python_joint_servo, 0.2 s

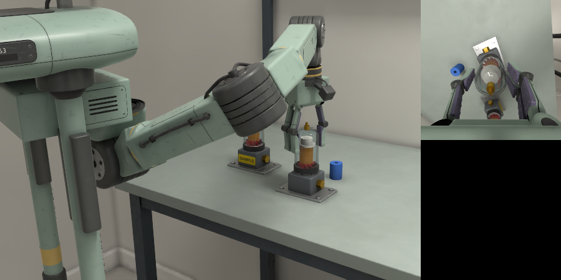R joints 76 114 -72 109 -62 98 135, 636 -112 122, 1 0 -100, -99 11 -1, 65. Torso joints 580. Base. Camera -176 -1008 511, 50 81 -30, 84 -54 -4
arm.servo_j([1.326, 1.985, -1.264, 1.898, -1.084, 1.702, 2.349])
arm.gripper.move(0.065)
torso.move(0.580)
base.move(0.000, 0.000, 0.000)

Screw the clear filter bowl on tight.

arm.servo_j([1.292, 1.901, -1.213, 1.898, -1.142, 1.786, 1.898])
